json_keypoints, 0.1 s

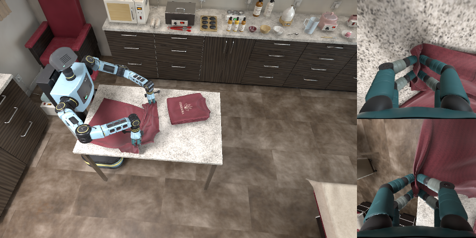R 547 -328 180, 0 -26 -97, -6 96 -26, 1, tips 19 -9 129, 19 8 129, -19 8 129, -19 -7 129. L 555 174 26, 0 0 -100, 43 -90 0, 1, tips 19 11 129, 19 -6 127, -19 -8 128, -19 9 128. Base. Camera 889 -1010 1540, -4 56 -83, 100 9 1
{"right": {"points": [547.4, -297.0, 295.7, 547.7, -338.5, 182.6, 546.5, -318.3, 177.1], "thumb": [18.6, -9.4, 129.2], "index": [18.6, 7.8, 128.5], "middle": [-18.6, 8.4, 129.4], "ring": [-18.6, -7.3, 129.0]}, "left": {"points": [554.7, 174.4, 146.2, 559.3, 165.1, 26.2, 550.6, 183.7, 26.1], "thumb": [18.6, 10.9, 128.5], "index": [18.6, -5.8, 127.0], "middle": [-18.6, -7.5, 128.2], "ring": [-18.6, 8.8, 128.3]}, "base": [0.0, 0.0, 0.000]}

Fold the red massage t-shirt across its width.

{"right": {"points": [546.9, -323.2, 302.3, 547.1, -340.0, 183.1, 545.9, -320.0, 182.0], "thumb": [18.7, 8.1, 119.9], "index": [18.6, -18.0, 112.4], "middle": [-18.6, -18.9, 112.7], "ring": [-18.6, 18.8, 112.3]}, "left": {"points": [554.7, 174.5, 146.1, 559.3, 165.5, 26.1, 550.8, 183.6, 26.1], "thumb": [18.4, -5.2, 120.4], "index": [18.6, 15.9, 114.1], "middle": [-18.6, 17.1, 113.2], "ring": [-18.6, -16.2, 113.2]}}
